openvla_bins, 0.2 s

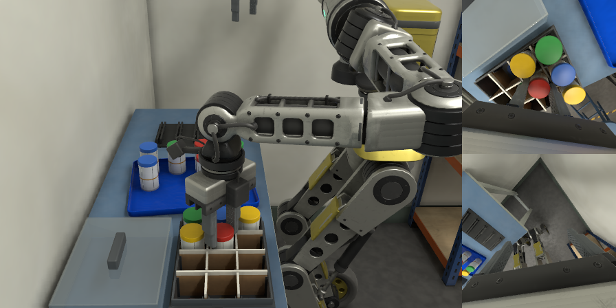R 42 -429 1323, -1 87 49, 47 -43 77, 110. L -16 130 719, -1 88 48, 69 -34 63, 39. Base. Camera 533, 1 -87 -48

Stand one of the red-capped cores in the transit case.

128 128 128 128 128 128 255 128 128 128 128 128 128 126 128 128 128
